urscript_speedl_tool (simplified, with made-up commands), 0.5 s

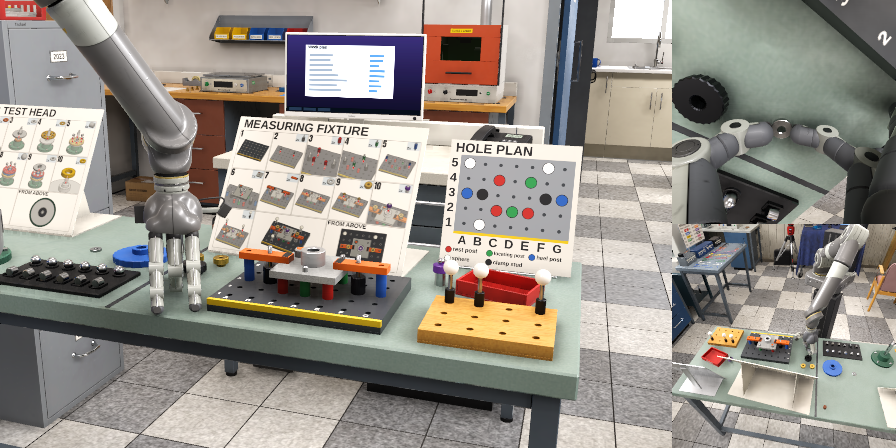R -281 458 1251, 0 100 -2, 20 -2 -98, 17, tips 0 -23 157, 30 116 164, 0 17 159, -30 116 164. Base. Camera 440, 0 26 97, 100 -1 0

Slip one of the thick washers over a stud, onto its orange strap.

speedl(in_tool([0.000, 0.002, -0.021, 0.00, 0.00, 0.00]), a=5)
rq_move(253)
set_thumb([0.000, 0.003, -0.001])
set_index([0.000, -0.015, 0.008])
set_middle([0.000, -0.002, 0.000])
set_ring([0.000, -0.015, 0.008])
set_base([0.000, 0.000, 0.000])
